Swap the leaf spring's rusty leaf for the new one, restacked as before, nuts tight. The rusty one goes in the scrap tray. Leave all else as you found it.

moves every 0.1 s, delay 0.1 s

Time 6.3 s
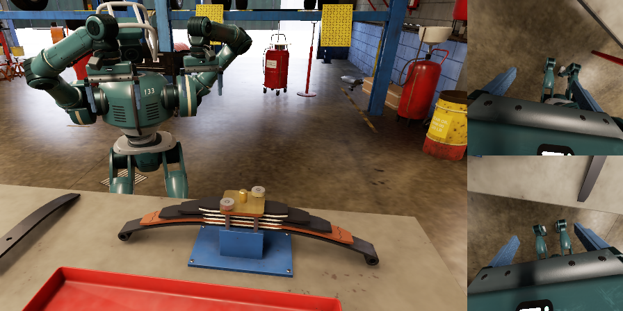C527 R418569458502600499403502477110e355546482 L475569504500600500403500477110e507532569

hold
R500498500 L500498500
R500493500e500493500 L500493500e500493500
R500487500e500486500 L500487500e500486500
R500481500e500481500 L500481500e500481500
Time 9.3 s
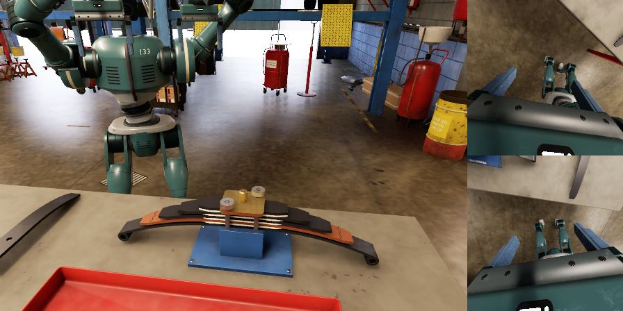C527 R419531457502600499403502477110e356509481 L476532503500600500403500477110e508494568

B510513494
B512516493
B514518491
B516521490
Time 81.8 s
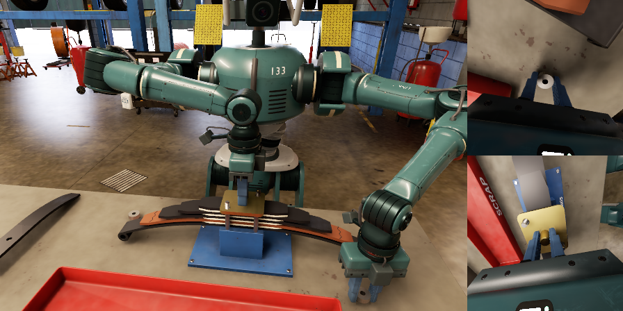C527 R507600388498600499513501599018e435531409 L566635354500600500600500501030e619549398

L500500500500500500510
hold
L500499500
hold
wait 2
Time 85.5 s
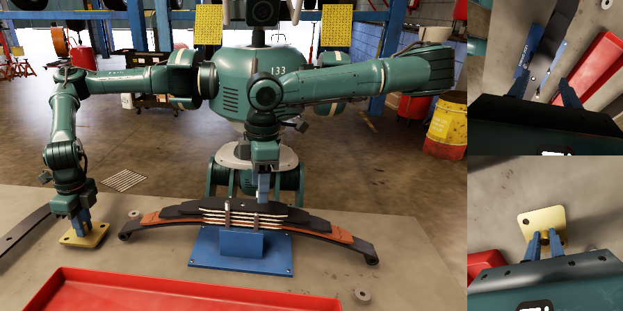C527 R407631398498600499513501599018e385551467 L515590384500600500510500401059e588528389

R501505500 L484513509500514501500
R501502500 L492517505500509500500
R500501500500500500518 L498519502
R500500500 L500520501
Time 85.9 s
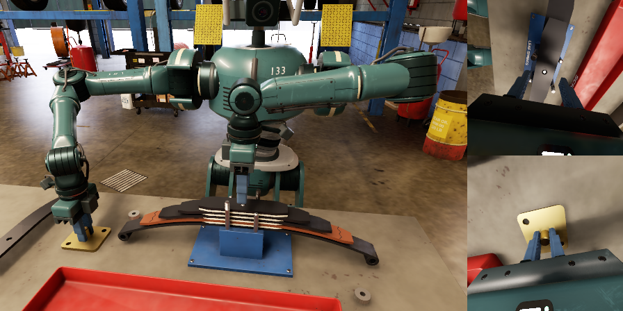C527 R407635398498600499513501599018e385552466 L506594389500600500487500401059e581531387

R500499500 L500520500
L500520499
L500519500
L500516500
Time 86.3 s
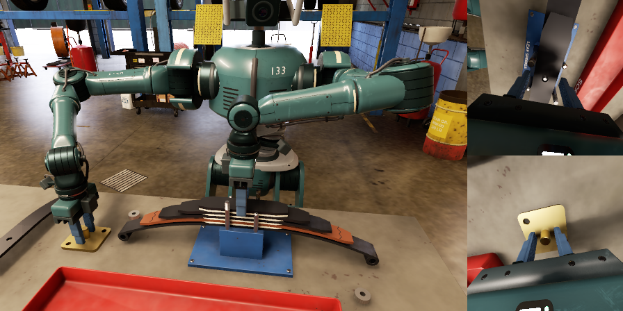C527 R407635398498600499513501599036e385552466 L506602389500600500486500401059e580535386

L500513500
L500508500
Le500499500
hold
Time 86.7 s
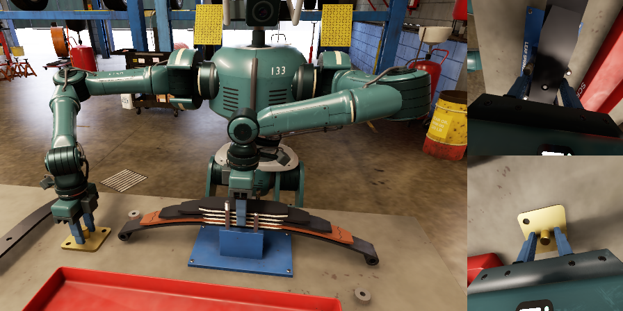C527 R407635398498600499513501599036e385552466 L506608389500600500487500401059e579538386

hold
hold
L500500500501500500474
hold
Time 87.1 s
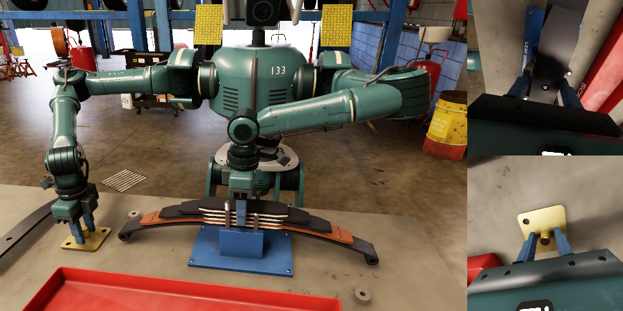C527 R407635398498600499513501599036e385552466 L506609389500600500487500401059e579537386

L500500500500500500500
hold
hold
hold
R501497500 L500496500
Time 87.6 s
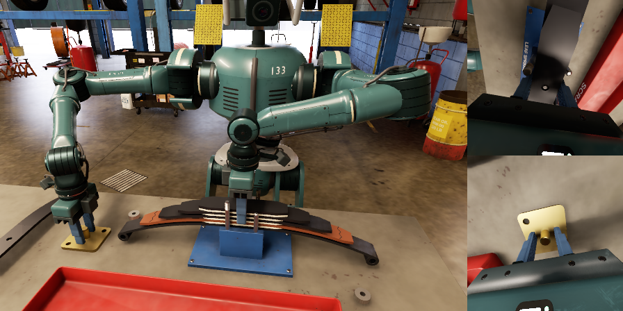C527 R407635398498600499513501599036e385552466 L506609389500600500487500401045e579537386

R501491500 L500490500
R500484500 L500482500
R500479501 L500473500
R506473501500500500523e500491503 L499468500e502490502
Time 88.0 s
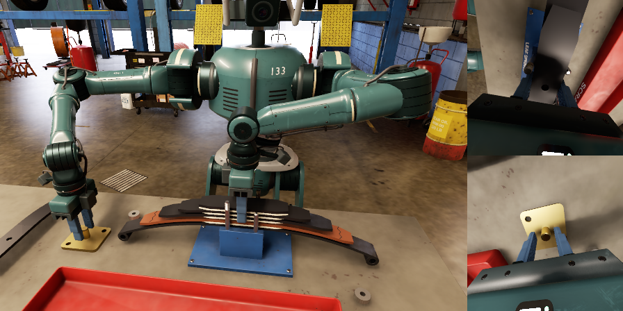C527 R407630398498600499513501599036e385551467 L506607389501600501486501401045e580537386

R516468500 L499463500e502483504
R528466498 L499465500e502481505
R538468497 L499468500e502485504
R544471496 L504471498e506488504
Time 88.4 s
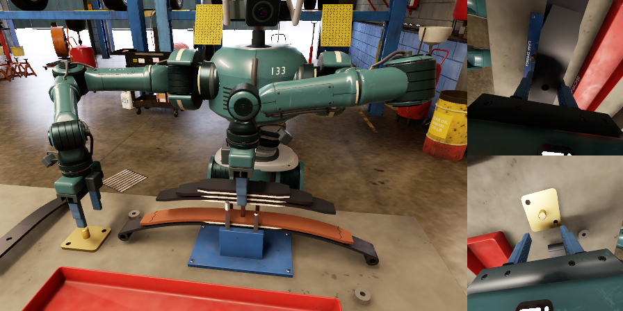C527 R415617397498600499513501599059e385548467 L506595389500600500487500401045e580531387

R548473496 L513467492e515486506
R550476496 L525466485e526487508
R551479497 L536470479e535491509
R552481496 L543475475e539495511
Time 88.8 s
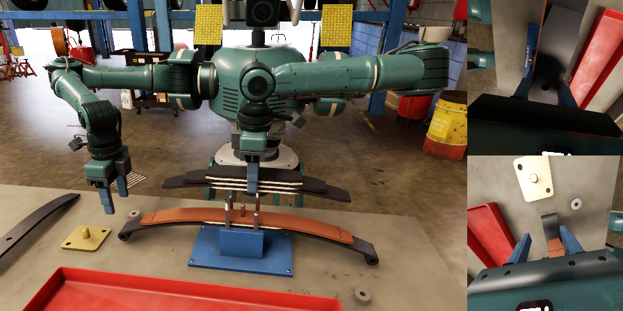C527 R435606395498600499513501599059e388543457 L513584384500600500486500401045e586527389

R551483497 L544478475e538498512
R552483497 L545480475e536500513
R552484497 L544482475e532499514
R552485497 L545484475e530499515
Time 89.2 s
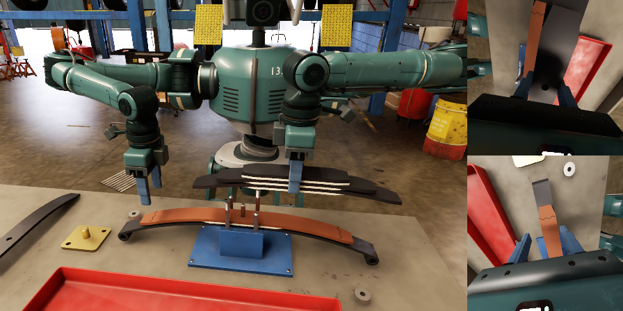C527 R455600393498600499513501599059e396537441 L530579375500600500486500401045e603528393

R552487497 L544485475e527502514
R553488497 L545485475e524503513
R553489497 L546487474e521502513
R552491496 L546487474e518502512
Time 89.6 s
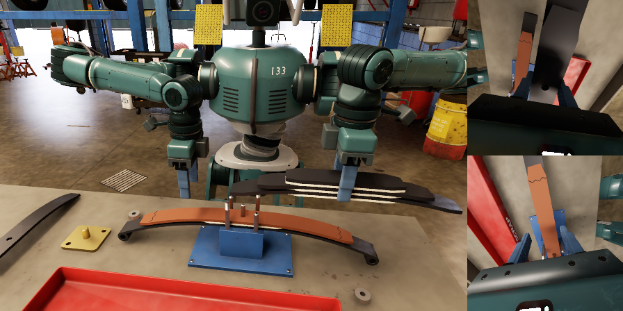C527 R477594392498600499513501599059e409531426 L549575363500600501486500401045e615529399

R553494495 L544486475e514502510
R550500496 L537487478e510500508
R543509498 L526489484e505500504
R529516499 L513490492e502499502
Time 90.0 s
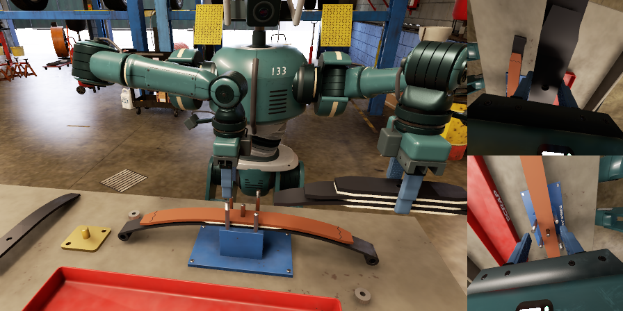C527 R502592389498600499513501599059e428528414 L570573351500600500486500401045e622531403

R512520500 L503491498e500497501
R502521500 Le498495500
R499521501
R499521501499500500500
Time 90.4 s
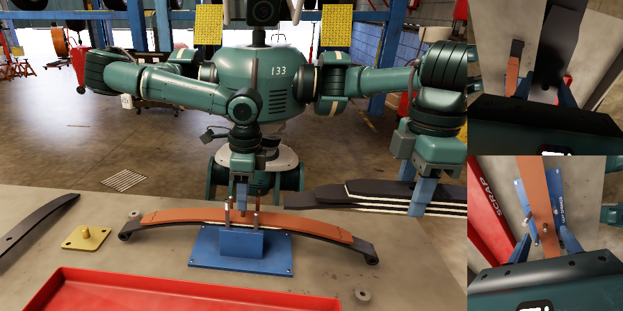C527 R507601388498600499513501599059e435531409 L572573350500600500487500401045e622531404

R499521501
R499519501
R499517501 L499492501
R500511501
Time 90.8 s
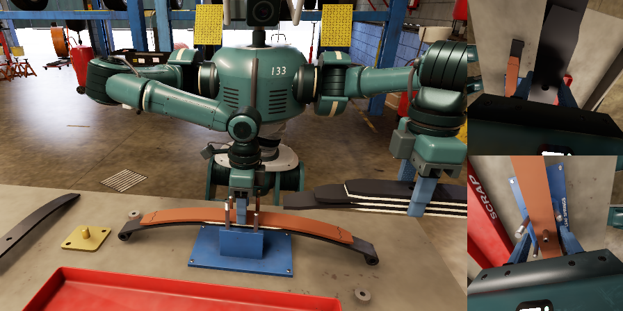C527 R507610388498600499513501599059e436536408 L572573350500600500487500401045e622531404

R500505501
hold
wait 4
L499491502
R499499502 L499490502
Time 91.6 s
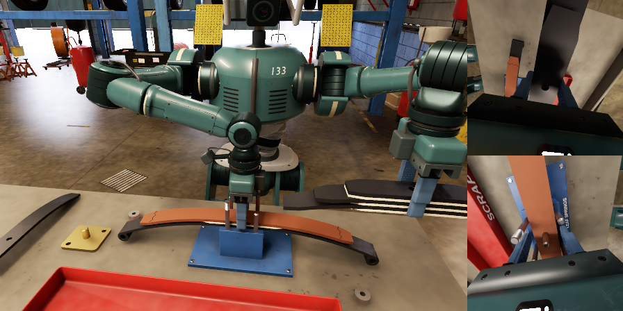C527 R507612388498600499513501599059e436538407 L572573350500600500487500401045e622531404

L499490502
R499499502
hold
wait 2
R500498502500500500474
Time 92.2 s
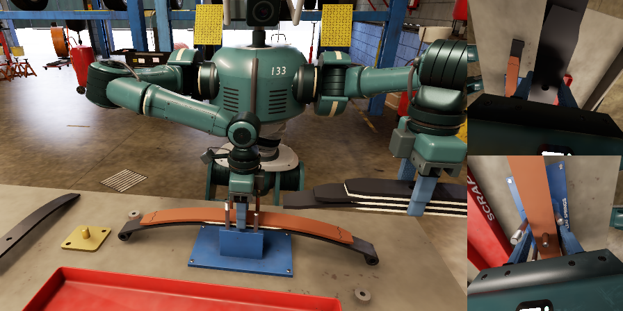C527 R507612388498600499513501599059e436538408 L572573350500600500487500401045e622531404

hold
hold
hold
R499498501
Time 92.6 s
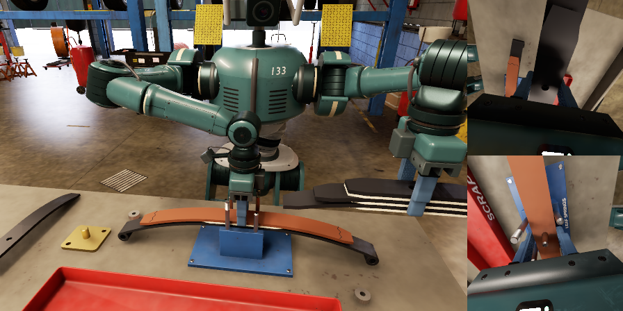C527 R507612388498600499513501599045e436538408 L572573350500600500487500401045e622531404

R499493501
R499485501
R500476501
R500472501
R500468501 L499491503
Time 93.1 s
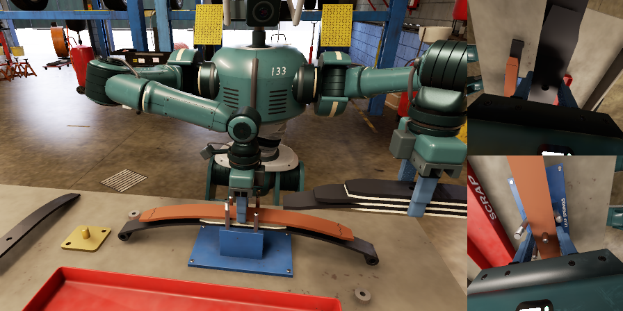C527 R507608388498600499513501599045e435536408 L572573349500600500487500401045e622531404

R499469501
R500471501
R498475500e499488504
R492477487e495490505
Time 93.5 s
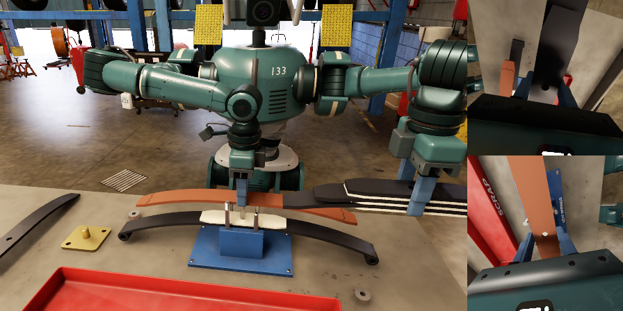C527 R507597388498600499513501599045e435531410 L571573350500600500487500401045e622531404

R484482474e493496504
R477491462e493503502
R474500456e494508500
R472507454e499511497
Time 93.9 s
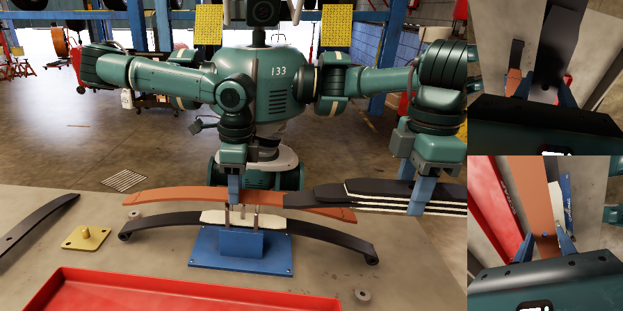C527 R501591378498600499513501599045e433529411 L571573350500600500487500401045e622531404

R473509454e502512496
R473512456499501500500e504514495
R473515456e508514494
R474520458e513516492
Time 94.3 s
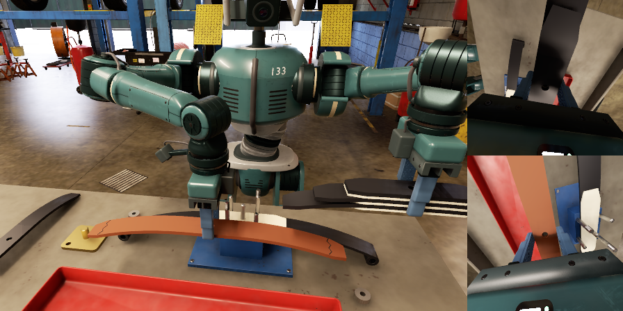C527 R489597358498600500513501599045e433535409 L571573350500600500487500401045e622531404

R476523461
R482526470
R488527480
R495525490
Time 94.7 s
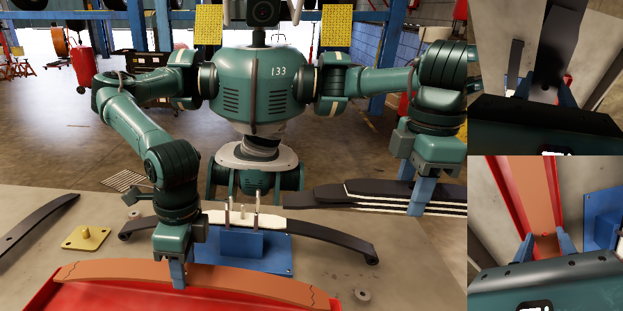C527 R480607343499600500513501599045e438544406 L571573350500600500487500401045e622531404

R499520498
R501518502
R500517502
R500516501
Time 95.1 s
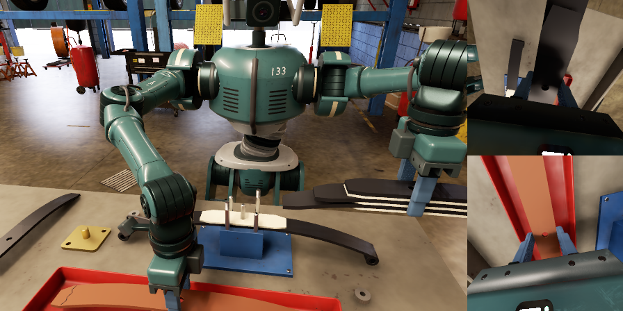C527 R478620339498600499514501599045e441551405 L571573350500600500487500401045e622531404

R501513502
R500505502
hold
R500500502
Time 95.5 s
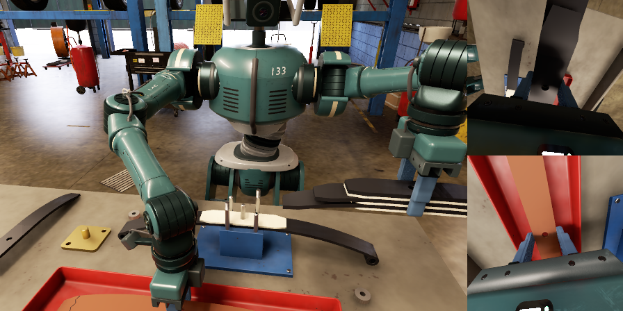C527 R478626339498600499514501599045e442554404 L571573350500600500487500401045e622531404

hold
hold
R500503502500500500515
R500502502500500500514
hold
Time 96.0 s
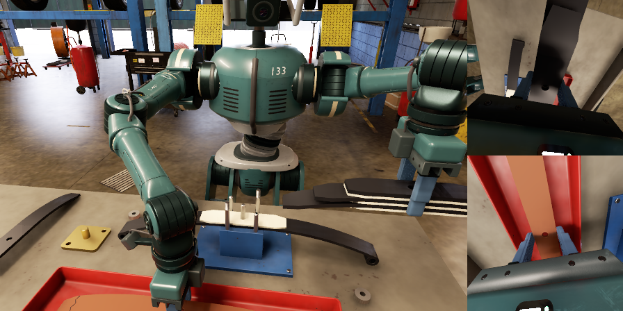C527 R478626339498600499514501599046e443554404 L571573350500600500487500401045e622531404

R499496501
R499489501
R497481502499501500500
R486478507499507500500
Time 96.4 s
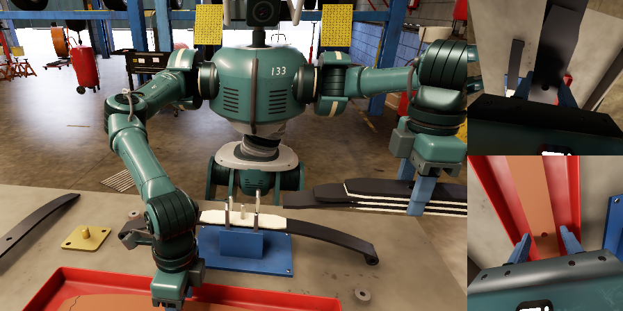C527 R478626339498600499514501599059e442554404 L571573350500600500487500401045e622531404

R472479513500513500500
R460483518500517499500
R455486520500518499500
R453490521500519500500
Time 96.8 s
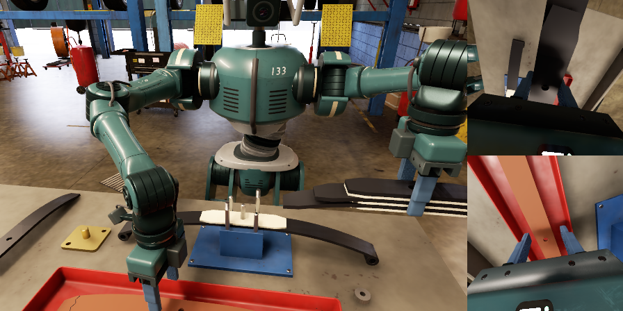C527 R468617343498600499529502596059e430548409 L572573350500600500487500401045e622531404

R452491522501519500500e462488525
R452493522501519500500
R452493522500519500500
R452495523500519500500
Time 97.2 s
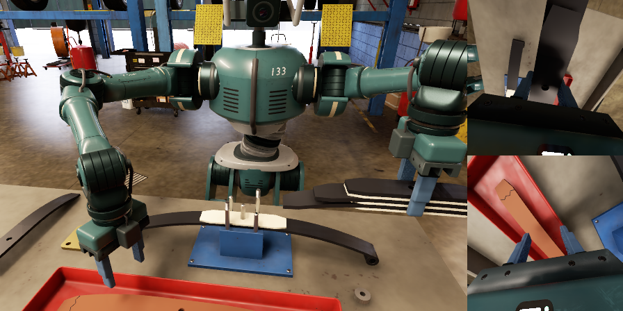C527 R448614352498600500555502584059e414544419 L572573350500600500487500401045e622531404

R452495522500519500500
R451496523501519500500
R452497523501518500500
R452498522500519500500
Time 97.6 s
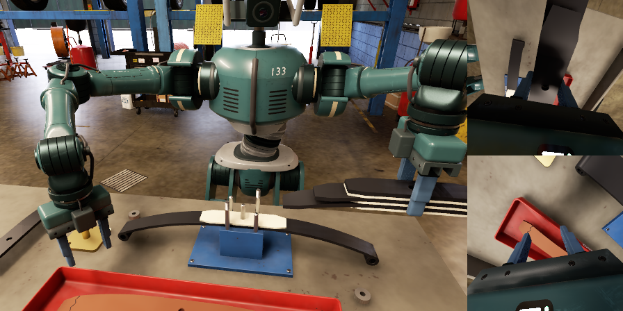C527 R427612361498600500576501565059e401543432 L572573350500600500487500401045e622531404

R451498522500519500500
R452498522500519500500
R452499522500519501500e486500528
R451499522500519501500e488500526
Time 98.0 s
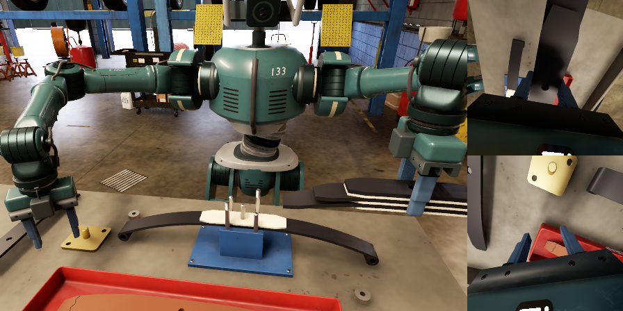C527 R409611369498600501589501545059e393544445 L571573350500600500487500401045e622531404

R451500522500518500500e490501523
R451501522500519500500
R452502521500519500500
R453505521500518500500
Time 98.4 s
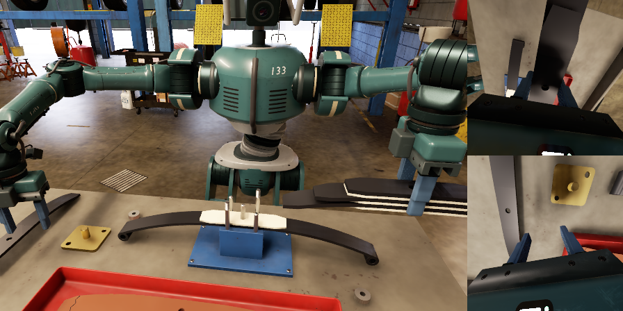C527 R386612379498600501599501515059e388544455 L571573350500600500487500401045e622531404

R456508520500517500500
R467509515500514500500
R480509510500509501500
R490506505500504501500
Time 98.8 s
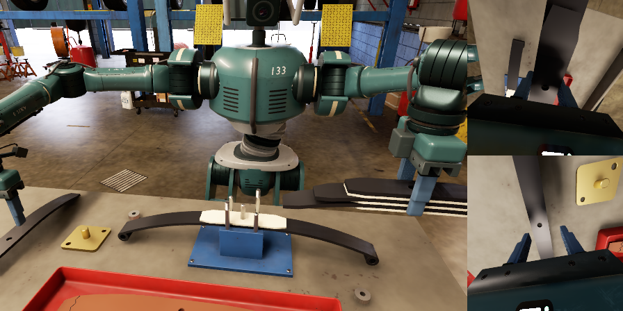C527 R368615387499600502600501490059e387547460 L571573350500600500487500401045e622531404

hold
hold
hold
hold
R500507500
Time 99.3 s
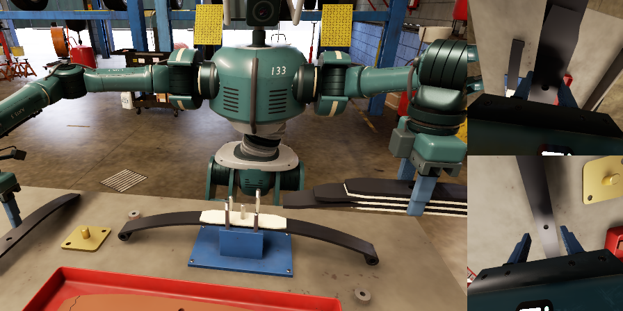C527 R366616388498600502599502487059e386547460 L572573350500600500487500401045e622531404

R500514499
R500521499
R499522499
R499519501
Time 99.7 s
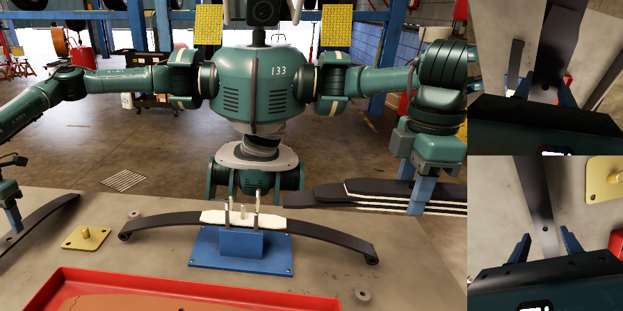C527 R366620388498600502599502487059e387549459 L571573350500600500487500401045e622531404

R499514501
hold
R500502501
hold
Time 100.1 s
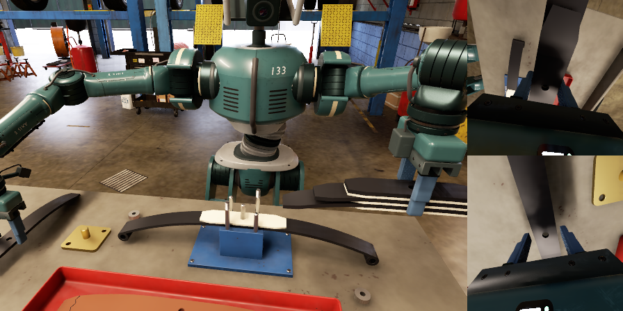C527 R366628387498600502599502487059e387551457 L571573350500600500487500401045e622531404

R499500501499501500474
hold
hold
hold
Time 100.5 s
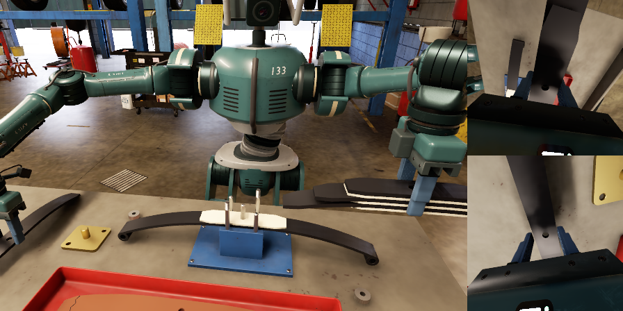C527 R366628387498600502599502486048e387551457 L571573350500600500487500401045e622531404

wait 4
R500496501
R500492501
R500486501
R502478501500499500500
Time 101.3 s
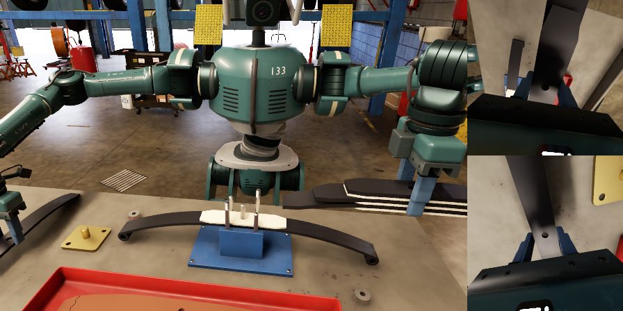C527 R366628387498600502599502486045e387551458 L571573350500600500487500401045e622531404

R514469500499494500500
R527460501499488500500
R540461501499485500500e498486511
R548467502500484500500
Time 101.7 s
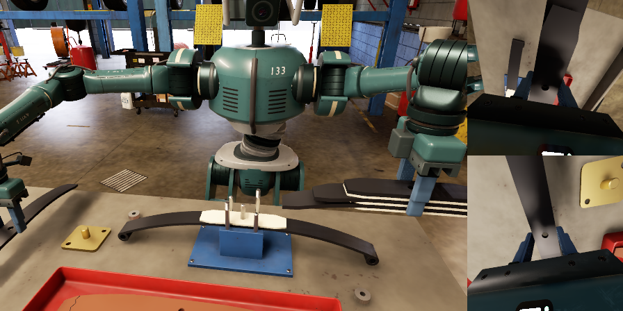C527 R369620387498600502600502492045e386548461 L571573350500600500487500401045e622531404

R554473503500484499500
R555474502499483499500
R555477503499483499500
R556478502500483500500
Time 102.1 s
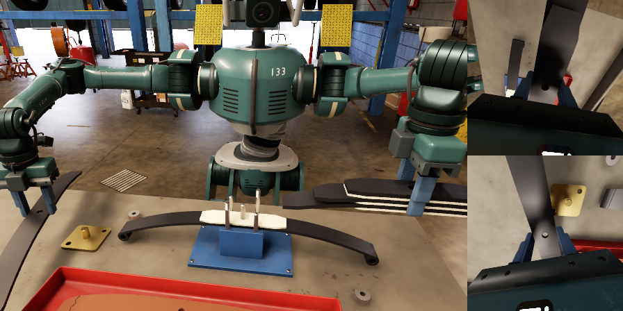C527 R393607388498600502598502519045e386544463 L571573350500600500487500401045e622531404

R556479502500484500500
R556480502499484499500e506490483
R556481502499483499500e507489481
R555483502500483500500e510487476
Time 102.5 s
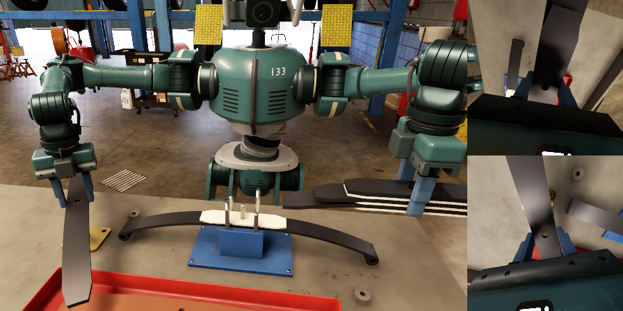C527 R416600388498600501591502542045e388541458 L571573350500600500487500401045e622531404

R556484502500483500500e513488472
R557484502499483500500e516487470
R557485503499483499500e518486470
R556485503500484499500e522485468
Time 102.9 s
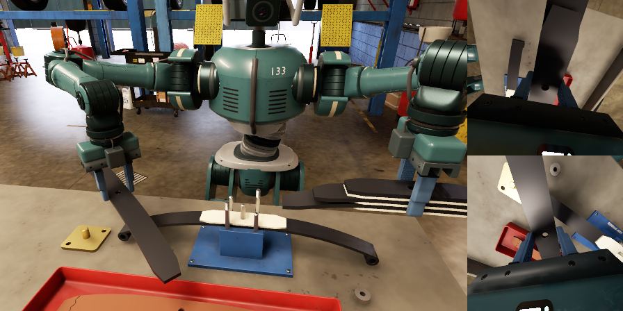C527 R440595388497600501577502563045e393536447 L571573350500600500487500401045e622531404

R555486503500484499500e526485467
R555487502499484500500e528487467
R556488503499483499500e532489467
R558489504499483499500e536490467
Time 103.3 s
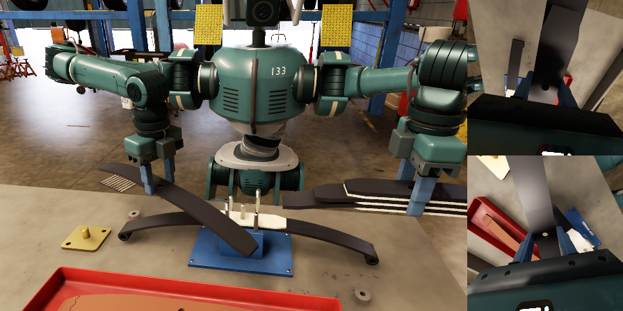C527 R464591388497600500560502580045e403531433 L571573350500600500487500401045e622531404

R557492503499484499500e539491469
R556494502500484499500e542493470
R556498502500484499500e544497472
R553501501499485499500e543500476
